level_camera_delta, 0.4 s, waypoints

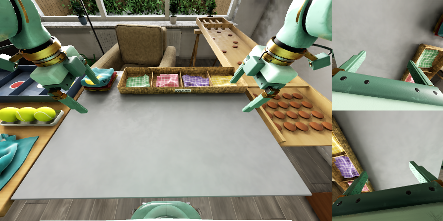R 239 243 264, -10 99 10, 0 10 -100, 110. L -243 242 259, 10 99 11, -2 -10 99, 110. Base. Head 0 52. Camera 1205, 0 78 62, 100 0 0

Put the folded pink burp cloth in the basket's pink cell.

done
